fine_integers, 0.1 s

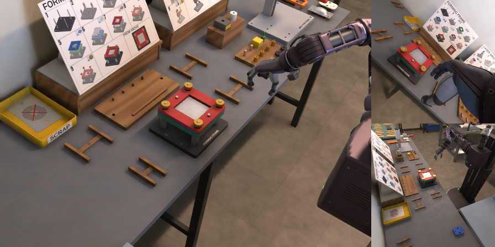R 422 -184 216, 0 0 -100, 100 7 0, 50, tips 12 8 104, 20 70 105, 5 71 105, -8 34 55, -18 33 49. Base. Camera 83 892 1080, 34 -64 -69, -82 -56 11
42186,-18361,21630,-21389,-23004,28,5014,1220,791,10429,2014,7047,10528,530,7081,10529,-802,3408,5530,-1814,3310,4949,0,0,0

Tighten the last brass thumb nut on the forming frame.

done
